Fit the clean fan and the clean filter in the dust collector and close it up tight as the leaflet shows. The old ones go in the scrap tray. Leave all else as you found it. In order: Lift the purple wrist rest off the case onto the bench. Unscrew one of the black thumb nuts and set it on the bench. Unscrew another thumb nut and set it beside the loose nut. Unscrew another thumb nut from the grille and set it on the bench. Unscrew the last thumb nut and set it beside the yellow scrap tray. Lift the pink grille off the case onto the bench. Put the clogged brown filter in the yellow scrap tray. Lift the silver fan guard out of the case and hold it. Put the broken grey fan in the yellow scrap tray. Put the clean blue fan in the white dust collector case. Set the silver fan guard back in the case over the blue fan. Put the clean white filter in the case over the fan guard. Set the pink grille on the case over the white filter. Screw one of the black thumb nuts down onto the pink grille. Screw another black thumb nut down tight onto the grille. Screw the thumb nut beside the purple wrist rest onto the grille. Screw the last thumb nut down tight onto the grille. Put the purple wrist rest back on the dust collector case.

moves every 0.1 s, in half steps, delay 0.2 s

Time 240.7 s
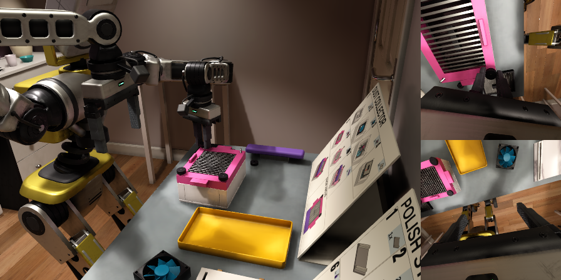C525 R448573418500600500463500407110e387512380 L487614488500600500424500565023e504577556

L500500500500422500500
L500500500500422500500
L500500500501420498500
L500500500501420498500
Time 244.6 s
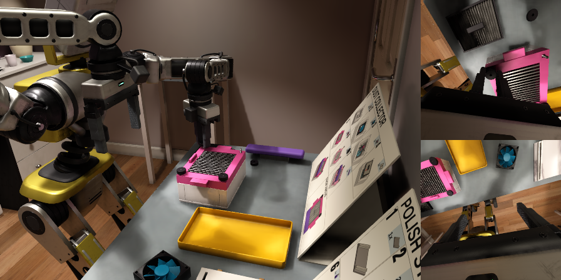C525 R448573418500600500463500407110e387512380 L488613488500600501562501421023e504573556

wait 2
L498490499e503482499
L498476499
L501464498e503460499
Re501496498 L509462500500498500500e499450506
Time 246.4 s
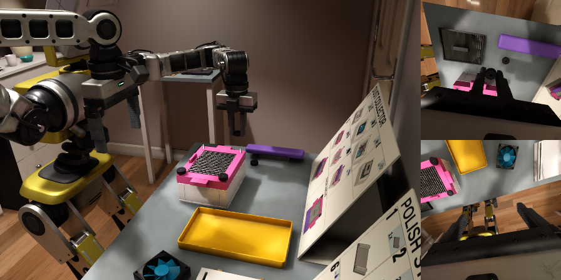C525 R448573418500600500463500407110e387513380 L514613499500600500592500460023e499566569

L497564501
L499554502
L500540500
L500528500
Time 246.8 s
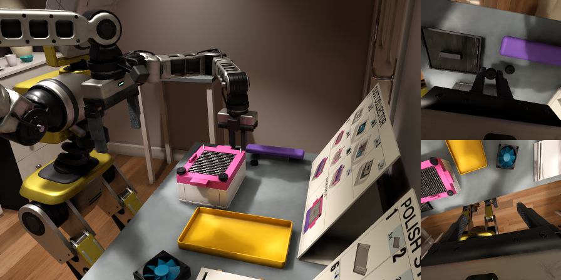C525 R448573418500600500463500407110e387513380 L514627500500600500592500460023e499572570

L500514500
hold
hold
hold
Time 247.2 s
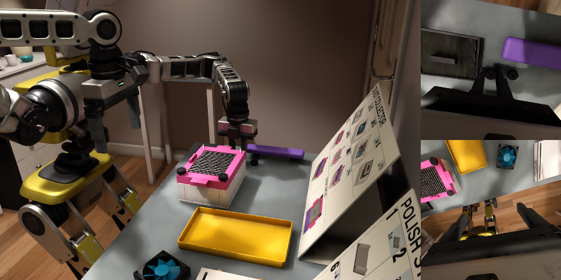C525 R448573418500600500463500407110e387513380 L514633500500600500591500460023e498575570

L500500500
L501504498
L501506498
L500506500
L498506499
L499508497
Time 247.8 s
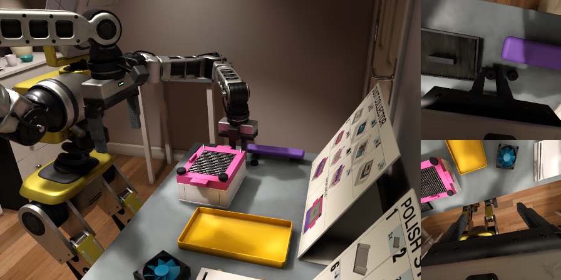C525 R448573418500600500463500407110e387513380 L514633500500600500592500460023e498575570

L499508497
L500506500
L500506500
L500506500
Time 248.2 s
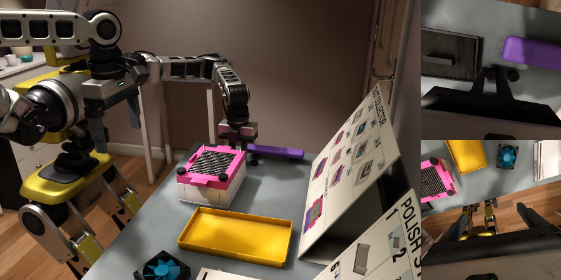C525 R448573418500600500463500407110e387513380 L514635499500600500592500460023e498576570

hold
L500500500
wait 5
L498500499500500500514
L498500499500500500513
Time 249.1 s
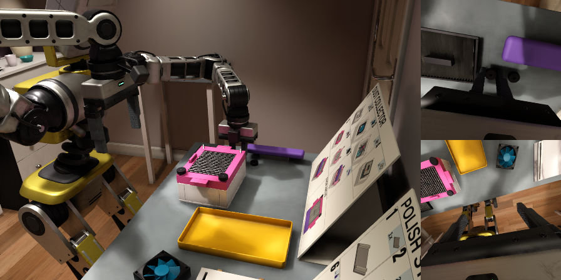C525 R448573418500600500463500407110e387513380 L514635499500600500592500460023e498576570

hold
hold
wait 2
L500490500
L500476500
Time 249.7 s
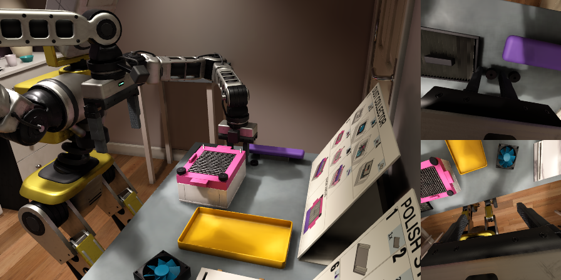C525 R448573418500600500463500407110e387513380 L514635499500600500592500460036e498576570

L503462499
L503450499
L502434497
L499426497500500500507
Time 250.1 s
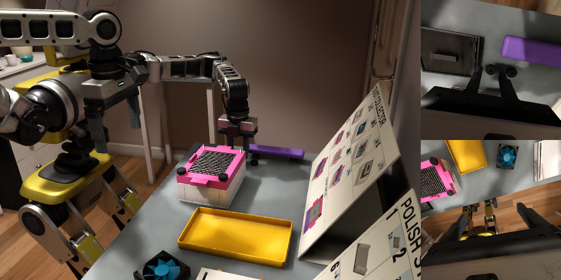C525 R448573418500600500463500407110e387513380 L514629499500600500592500460036e498574570

L498426496
L494430494500500500507
L483444486500498500500
L471458474502496501505
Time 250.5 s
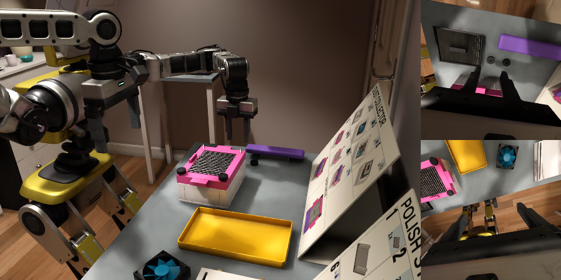C525 R448573418500600500463500407110e387513380 L514614498500600500591500460051e499569569

L465474469502494501500
L463484468500494500500
L472490473
L481492480500498500500
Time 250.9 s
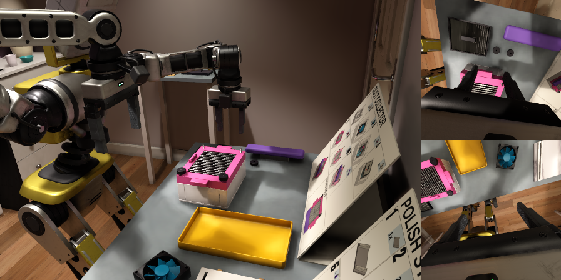C525 R448573418500600500463500407110e387513380 L507605493500600500593500463056e502565564

L490496490
L498500496499500502505
hold
L500500500500500500497
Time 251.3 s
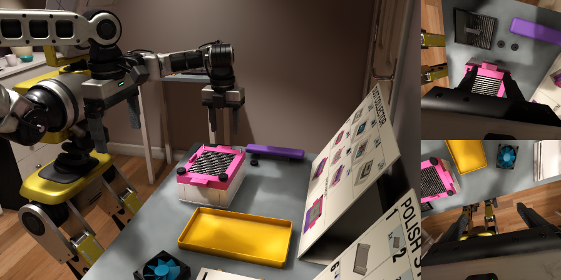C525 R448573418500600500463500407110e387513380 L504604489500600500593500464059e503564560

hold
L500500500
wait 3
R500498500
R499496497499504497500
R498494495499506497500
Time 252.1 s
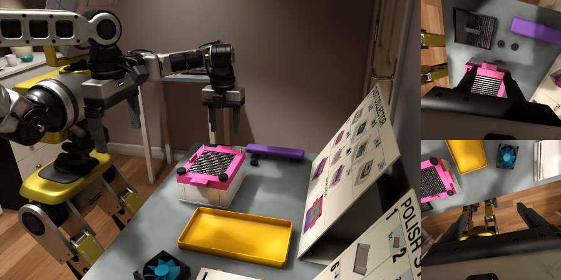C525 R448573418500600500463500407110e387513380 L504604489500600500593500464058e503564560

R498492492500508496500
R497488489499510493500
R496486486498510492500e474502501
R495482485498512492500
